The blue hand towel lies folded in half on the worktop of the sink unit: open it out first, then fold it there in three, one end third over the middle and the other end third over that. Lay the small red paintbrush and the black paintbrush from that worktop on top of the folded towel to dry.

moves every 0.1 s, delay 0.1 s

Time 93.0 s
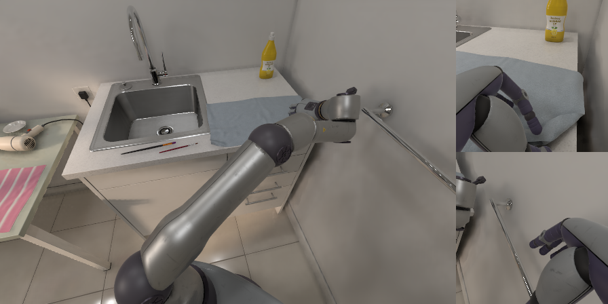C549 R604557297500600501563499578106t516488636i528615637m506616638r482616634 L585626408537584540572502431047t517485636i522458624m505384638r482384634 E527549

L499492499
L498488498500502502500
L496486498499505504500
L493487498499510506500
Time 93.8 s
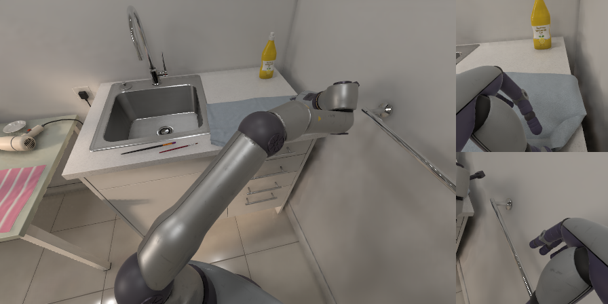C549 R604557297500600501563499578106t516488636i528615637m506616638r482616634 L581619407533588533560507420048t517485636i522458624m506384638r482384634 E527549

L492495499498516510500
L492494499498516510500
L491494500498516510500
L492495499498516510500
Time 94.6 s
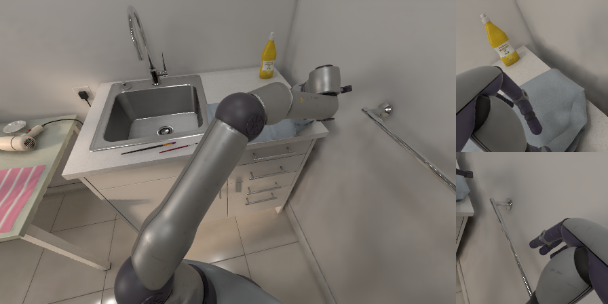C549 R604557297500600501563499578106t516488636i528615637m505616638r482616634 L573615406514598514508513401048t517485636i522458624m506384638r482384634 E527549

L496498500499507504500
L498499500
hold
hold
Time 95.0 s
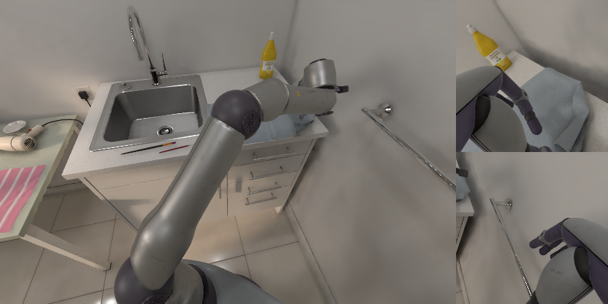C549 R604557297500600501563499578106t516488636i528615637m505616638r482616634 L571614405509599511496512401048t517485636i522458624m505384638r482384634 E527549

hold
Lt500500501i500497503m500501500
Lt500506502i502481512m500514501r501508501
Lt500516501i504456516m500548493r503537500
Lt500523499i505440511m500563478r506566483
Lt500521498i505447502m500560464r505569465
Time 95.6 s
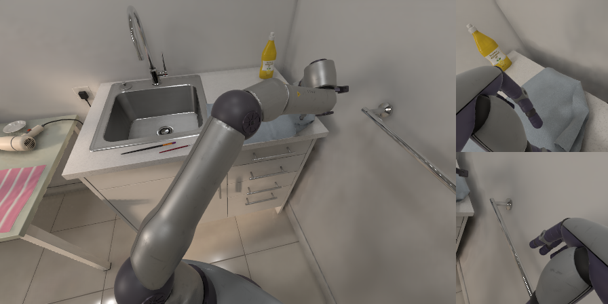C549 R604557297500600501563499578106t516488636i528615637m506616638r482616634 L571614405509599511496512401055t517492638i523439636m505402638r483396636 E527549

Lm500533471r503548457
Lr501520475
Lm500506491r500506490
Lr500503493
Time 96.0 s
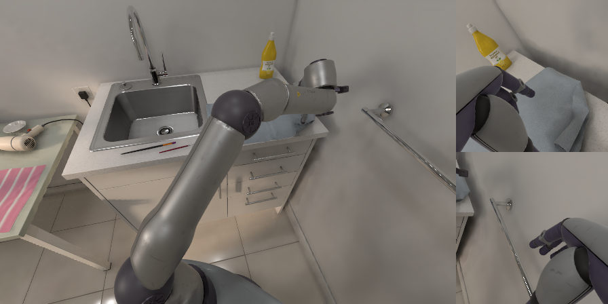C549 R604557297500600501563499578106t516488636i528615637m506616638r482616634 L571614405509599511496512401072t517512636i528388638m505460605r489465599 E527549

L498500501500500499500t500493501i500505500m500502496r500502493
L495501503500499497500t500488501i499511500
L490503504500498493500t500484501i499513500
L485505503500498489500t500487500i499512500
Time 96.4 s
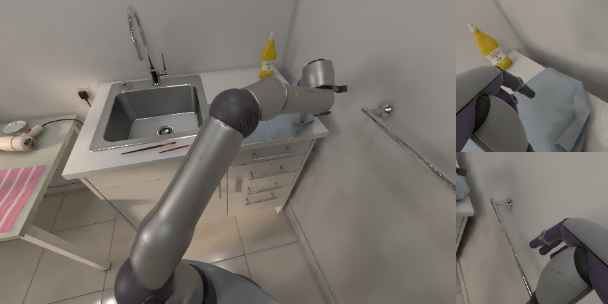C549 R604557297500600501563499578106t516488636i528615637m505616638r482616634 L570614406511599511497512401061t517506637i528392638m505464599r489469589 E527549

L480505500499498487500t500488500i499513500
L479507494497499486500t500486500i499513500
L480508487495499486500t500486500i499512500
L480510482492499486500t500489500i499512500
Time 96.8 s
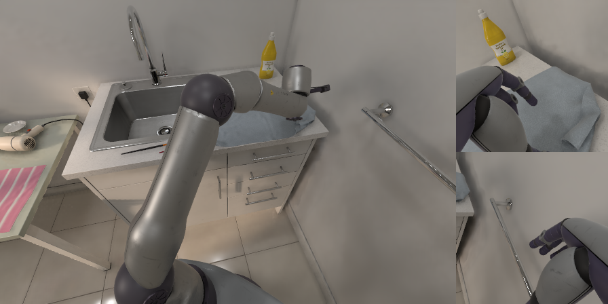C549 R604557297500600501563500578106t516488636i528615637m505616638r482616634 L563617405528595511502511401037t517489637i526408638m506463598r489469588 E527549

L483512481492500488500t500491500i499512500
L486515483493500491500t500492500i499512500
L492518487495500494500t500492500i499512500
L496521493497500497500t500490500i499512500
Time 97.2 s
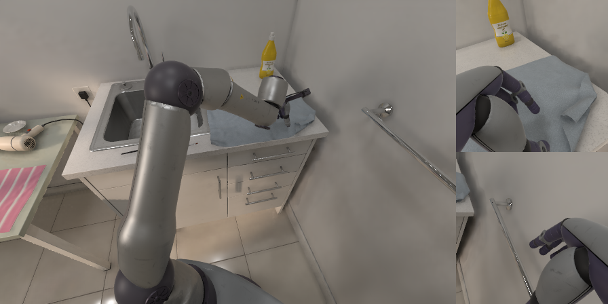C549 R604557297500600501563500578106t516488636i528615637m506616638r482616634 L557621397544590501503500400016t517476637i525423638m505463598r489469588 E527549

L498519498t500490500i500505500
L500513500t500494500i500503500
L500507500t500492498i499510497m500501498r500501498
Lt500499500i500503500m500501500r500500501
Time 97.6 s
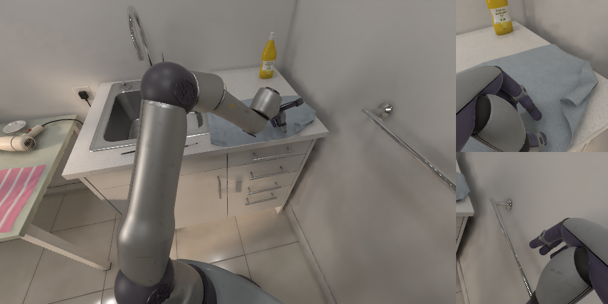C549 R604557297500600501563499578106t516488636i528615637m506616638r482616634 L556628395547589499504497400001t517466637i524433638m505463598r489469588 E527549

Lt500495498i499505498r500500499
Lt501483495i499513494m500501496r500501496
Lt500499500i500499500m500499500r500500501
L500501500t500493498i499506498m500501498r500500499
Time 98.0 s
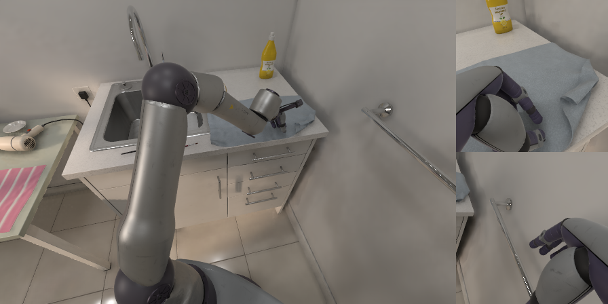C549 R604557297500600501563499578106t516488636i528615637m506616638r482616634 L556630395547589499503497400000t518460635i523442635m505464598r489470587 E527549

L500503500t501486495i499512495m500502495r500501495
L500505500t499500500i500497501m500501501r500500501
L500505500t499506502i501490503m500500502r500499503
L500506501t499506502i501490503
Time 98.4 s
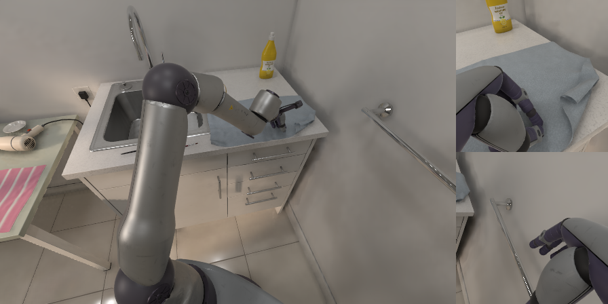C549 R604557297500600501563499578106t516488636i528615637m506616638r482616634 L556631395547589499503497400000t518457635i523445635m505464596r489471583 E527549

L500506501
L500500499t498502501
L501500499
Lt497502501
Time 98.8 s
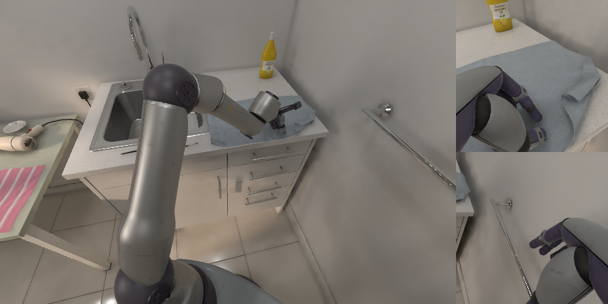C549 R604557297500600501563499578106t516488636i528615637m505616638r482616634 L556632395547588499503497400000t518461636i524435638m506464598r489469588 E527549

hold
hold
hold
L501500500499500500500t497500499
L503500500
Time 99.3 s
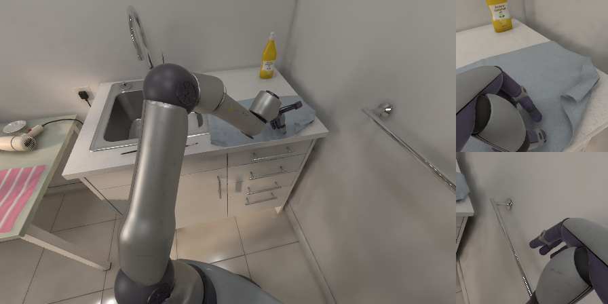C549 R604557297500600501563499578106t516488636i528615637m505616638r482616634 L556631395547588499503497400000t517463637i524435638m506464598r489469588 E527549

L508499501
L514498502t499500500
L521498503
L527498503t500500501
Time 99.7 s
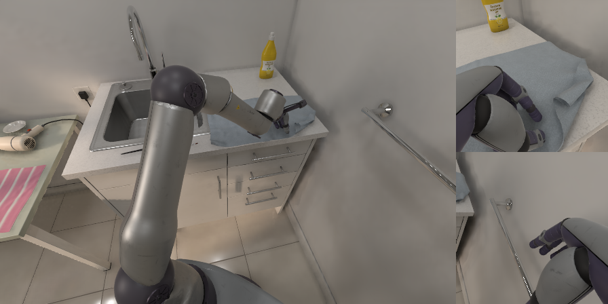C549 R604557297500600501563499578106t516488636i528615637m505616638r482616634 L560631396547588498503496400000t516463637i524435638m506464598r489469588 E527549

L530499503
L530500503
L530500504t499499499
L531499503
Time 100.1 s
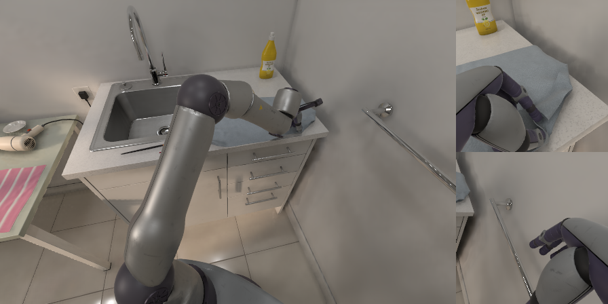C549 R604557297500600501563499578106t516488636i528615637m505616638r482616634 L571631397547588498503496400000t517463638i524435638m506464598r489469588 E527549

L530499503
L530499503
L531500503
L531499503t500494499i500505499m500501498r500501498
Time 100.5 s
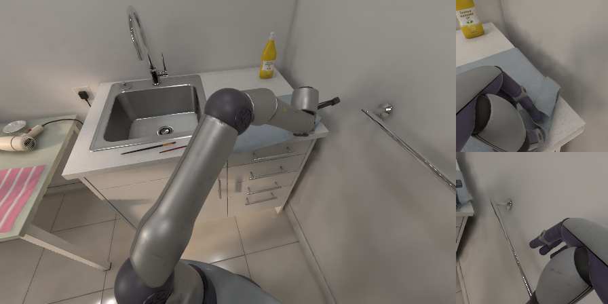C549 R604557297500600501563499578106t516488636i528615637m506616638r482616634 L586631399547588498503496400000t517462637i524435638m505464598r489469588 E527549

L529497503t500489497i499510497m500502495r500502495
L526494501t501487496i499512496
L517487498t500491497i500507497m500502495r500501495
L507481494t499496499i500502499m500502495r500501495
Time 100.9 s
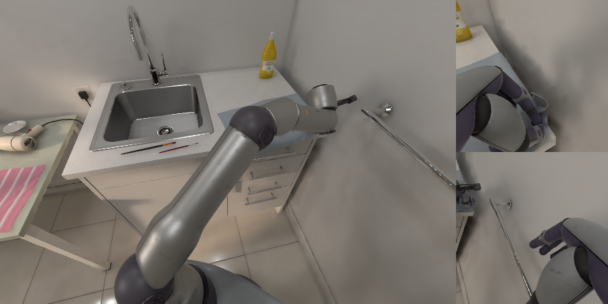C549 R604557297500600501563499578106t516488636i528615637m505616638r482616634 L598629399546589498503496400000t518457635i523441636m505464596r489471584 E527549

L499481493t499498500i500499500m500502495r500501495
L495486494t499500500i500499501m500502495r500501495
L495492497t499501500i500498501m500502495r500500496
Lm500502495r500499499
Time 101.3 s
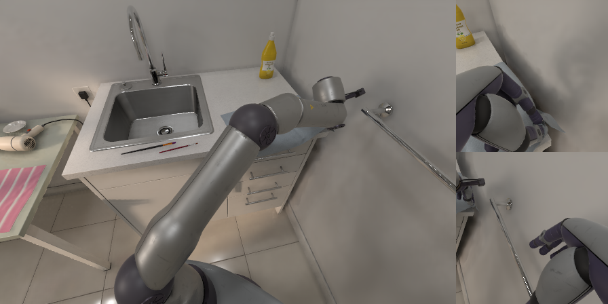C549 R604557297500600501563499578106t516488636i528615637m505616638r482616634 L598622397547588498504496400000t518457636i523440636m505465594r489472578 E527549

L500500499r500499502
L500499500t499501501i500499501m500500499r500499505
Li500498501m500500501r500500505
Lm500499502r500500505
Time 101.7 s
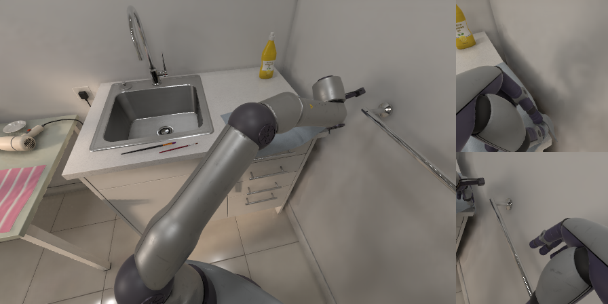C549 R604557297500600501563499578106t516488636i528615637m506616638r482616634 L598621396547588498504496400000t518459636i523438638m506466592r489471580 E527549

Lt499499500i500500499m500500502
Lt499503500i500498500m500499504r500498506
Lm500498504
hold
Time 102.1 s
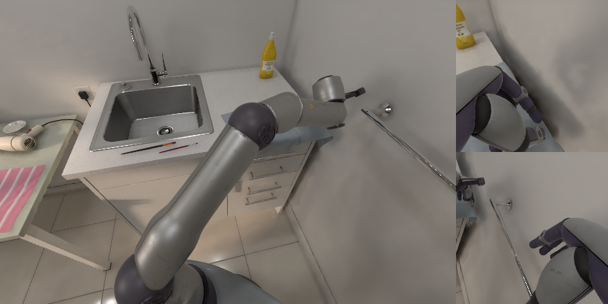C549 R604557297500600501563499578106t516488636i528615637m505616638r482616634 L598621396547588498504496400000t518459637i523437637m506465594r489471584 E527549

Lm500499503
hold
Lm500500502
hold
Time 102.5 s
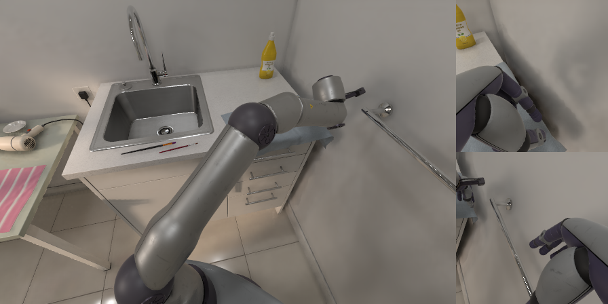C549 R604557297500600501563499578106t516488636i528615637m506616638r482616634 L598621396547588498504496400000t518462637i524436638m505464597r489469588 E527549

hold
Lt499500500
hold
hold
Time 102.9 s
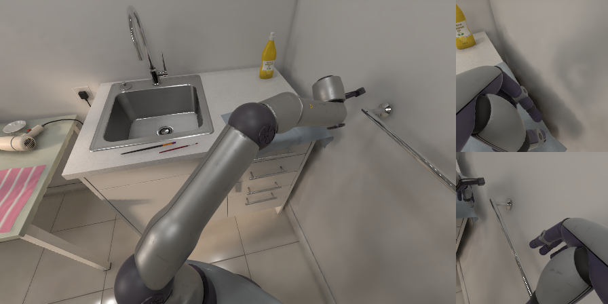C549 R604557297500600501563499578106t516488636i528615637m505616638r482616634 L598621396547588498504496400000t518462637i524436638m505464598r489469588 E527549

hold
hold
hold
hold
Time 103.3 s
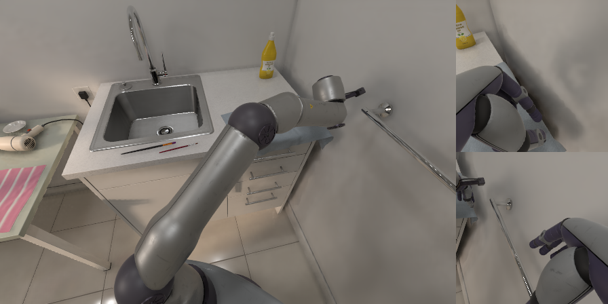C549 R604557297500600501563499578106t516488636i528615637m506616638r482616634 L598621396547588498504496400000t517462637i524436638m506464598r489469588 E527549

hold
hold
hold
hold
